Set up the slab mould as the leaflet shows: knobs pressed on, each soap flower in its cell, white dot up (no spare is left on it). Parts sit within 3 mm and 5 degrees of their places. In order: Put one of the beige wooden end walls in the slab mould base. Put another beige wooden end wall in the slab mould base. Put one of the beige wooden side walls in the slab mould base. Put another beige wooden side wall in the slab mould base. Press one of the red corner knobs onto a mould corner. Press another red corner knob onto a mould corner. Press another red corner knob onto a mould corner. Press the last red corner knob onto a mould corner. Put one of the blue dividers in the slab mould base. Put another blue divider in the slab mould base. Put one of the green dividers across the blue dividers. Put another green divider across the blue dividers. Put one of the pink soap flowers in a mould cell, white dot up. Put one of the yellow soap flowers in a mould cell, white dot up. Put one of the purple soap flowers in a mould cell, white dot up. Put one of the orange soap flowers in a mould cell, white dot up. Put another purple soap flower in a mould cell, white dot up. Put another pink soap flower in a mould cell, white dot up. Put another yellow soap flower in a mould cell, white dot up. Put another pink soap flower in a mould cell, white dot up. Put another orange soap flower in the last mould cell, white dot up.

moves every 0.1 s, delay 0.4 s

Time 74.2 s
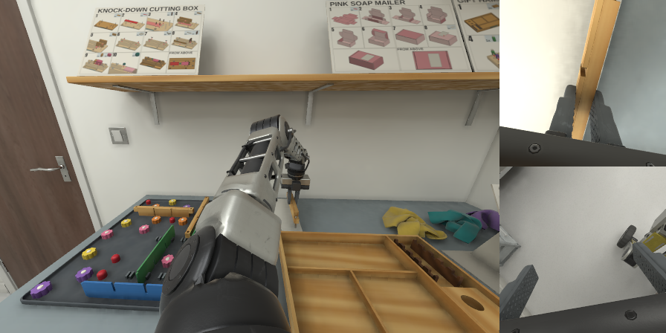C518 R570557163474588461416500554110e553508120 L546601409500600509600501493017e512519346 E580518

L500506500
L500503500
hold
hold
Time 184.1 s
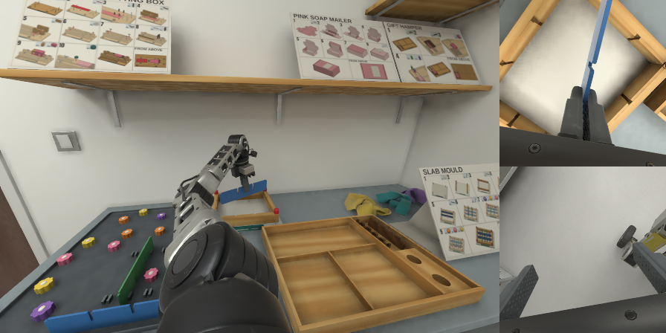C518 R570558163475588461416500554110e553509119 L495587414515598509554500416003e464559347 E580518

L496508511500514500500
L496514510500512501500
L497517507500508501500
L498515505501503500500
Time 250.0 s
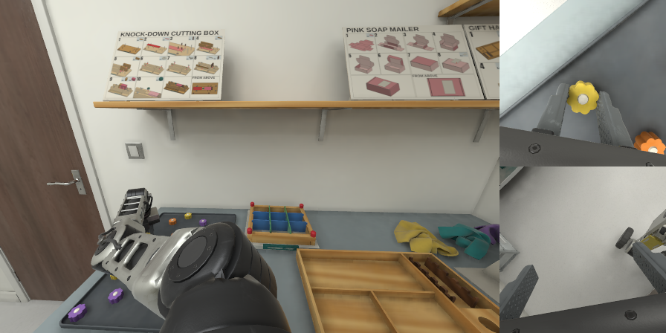C518 R571557163475588461416500554110e553509119 L391627391484597520579501561033e434574316 E580518

L545495512500508499500e506508504
L544494511500508500500e507506506
L544494511500508500500e507504507
L544495511500507499500e508503509
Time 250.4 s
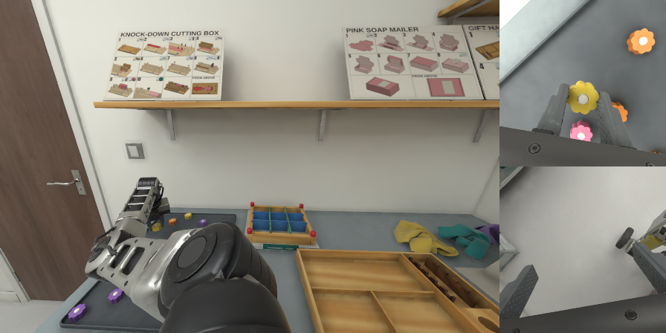C518 R571557163474588461416500554110e553509119 L409619396486596522585500553033e435577314 E580518

L544495511499507499500e509503511
L545494511500508500500e510502513
L545495511500508500500e511501513
L544495511500507500500e512499514
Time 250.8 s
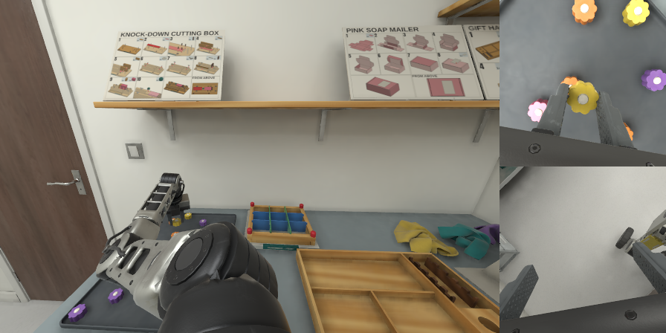C518 R571557163475588461416500554110e553509119 L426617400488596524590500544033e438579317 E580518

L544495511500507500500e513499516
L544494511500507499500
L544494511500507499500
L544494511500508500500
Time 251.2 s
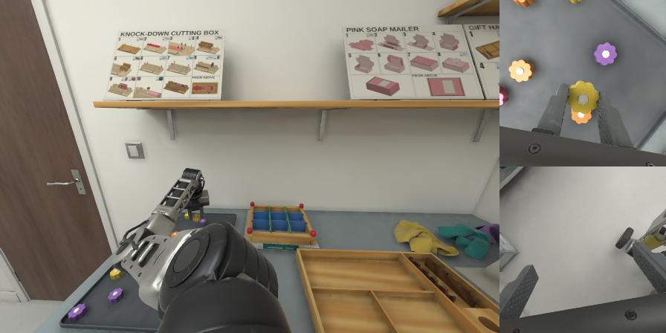C518 R571557163475588461416500554110e553509119 L446615405491596525594500533033e443580323 E580518

L544494510500508500500
L544494510500507500500
L545495511500507499500
L545496512500507499500
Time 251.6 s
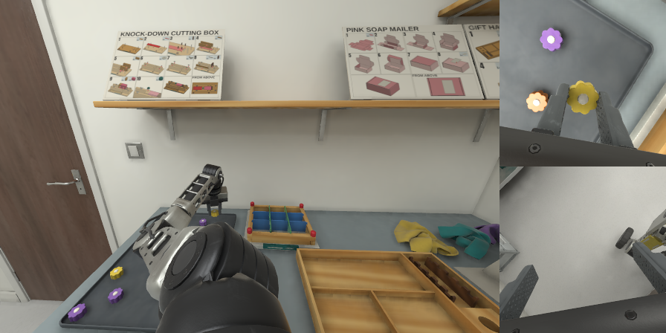C518 R571557163474588461416500554110e553509119 L468612411494597525598501521033e449578331 E580518

L544496512500506500500
L544498511500506500500
L544499511500505500500
L545500510500505499500
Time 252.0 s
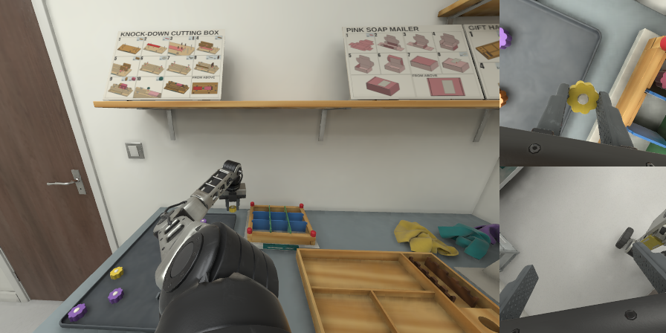C518 R571557163475588461416500554110e553509119 L485610415497597526599500512033e457574339 E580518

L546500510500505499500
L545500510500505499500
L543500510500505500500
L535502509500504500500
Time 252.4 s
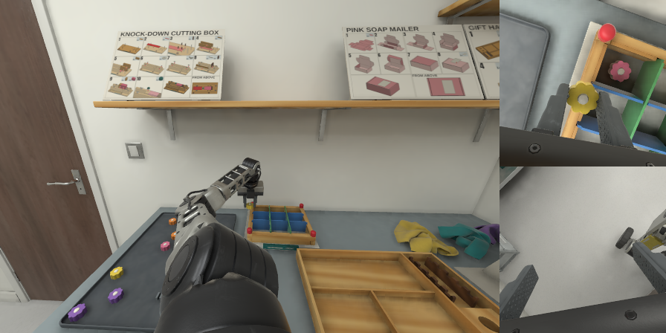C518 R571557163475588461416500554110e553509119 L504609420498597526600501503033e468567347 E580518

L526504507501503499500
L520505506
L517507505
L515509504
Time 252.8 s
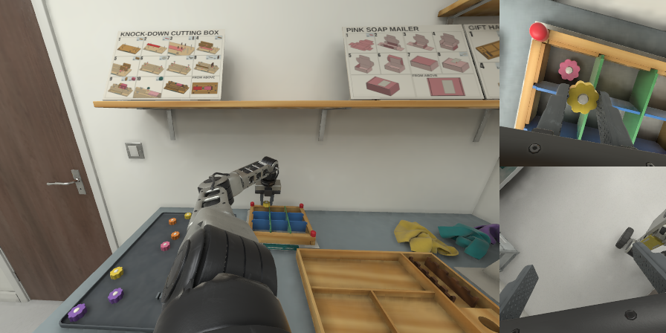C518 R571557163475588461416500554110e553509119 L525610425500597525600501495033e482551353 E580518

L509507502
hold
L500500500
hold
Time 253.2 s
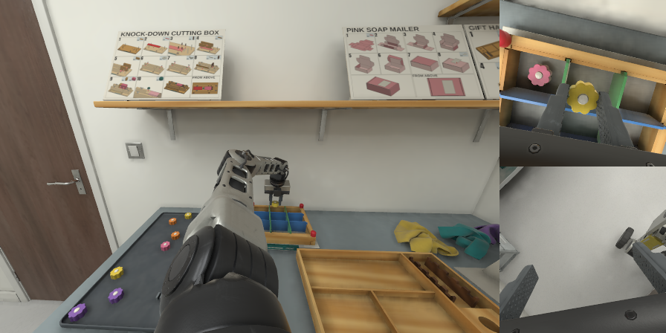C518 R571557163475588461416500554110e553509119 L532613427501597526600500494033e495540354 E580518

hold
R500501500 L500501500
R500505500e500504500 L500505500e500506500
R500513500e499512500 L500513500e500514500
